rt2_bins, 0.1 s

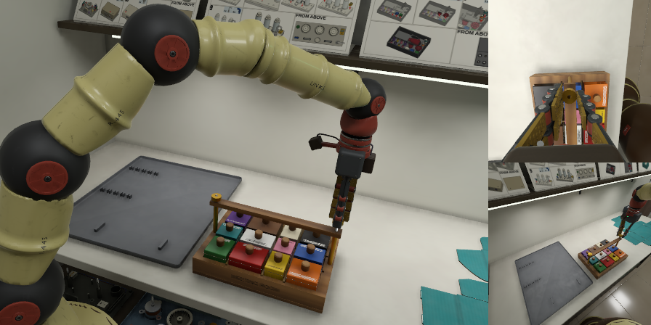R 640 -203 1053, 0 0 -100, -90 -43 0, 23. Base. Camera -55 -549 1545, 65 61 -45, 71 -70 6

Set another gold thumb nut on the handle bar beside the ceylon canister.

0 128 128 128 128 128 128 254 128 128 128
